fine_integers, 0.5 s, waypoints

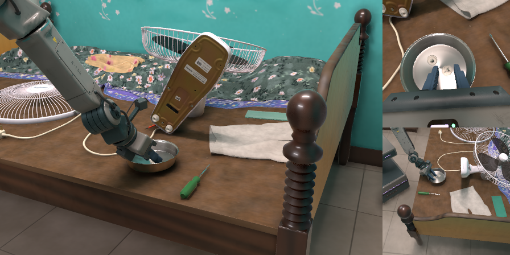R 604 304 513, 57 35 -74, 51 -86 0, 32. Camera 390 -649 1007, 30 87 -39, 94 -33 -2
60445,30365,51293,-26646,-7359,-10236,3188

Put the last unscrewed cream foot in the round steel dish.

58270,29067,57695,-26475,-7323,-10525,4801
